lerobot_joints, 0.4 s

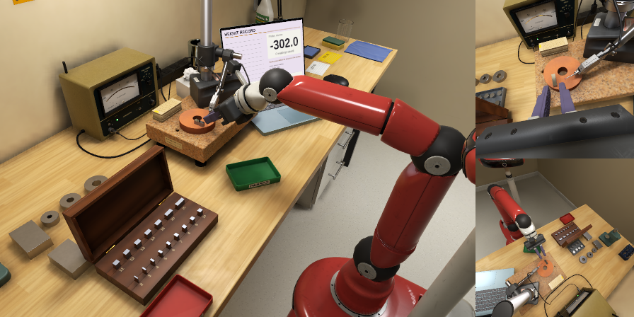R joints 11 -7 16 96 -4 41 -172, 566 45 908, 76 0 -65, 0 -100 0, 18. Torso joints 195. Camera 125 685 1411, 37 -67 -64, -85 -52 6
{"j1.pos": 11.2, "j2.pos": -7.3, "j3.pos": 16.2, "j4.pos": 96.4, "j5.pos": -3.6, "j6.pos": 41.1, "j7.pos": -172.3, "grip.pos": 17, "t1.pos": 195.0}

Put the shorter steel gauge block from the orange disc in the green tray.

{"j1.pos": 11.3, "j2.pos": -5.6, "j3.pos": 16.7, "j4.pos": 96.1, "j5.pos": -4.7, "j6.pos": 39.7, "j7.pos": -171.4, "grip.pos": 17, "t1.pos": 195.0}
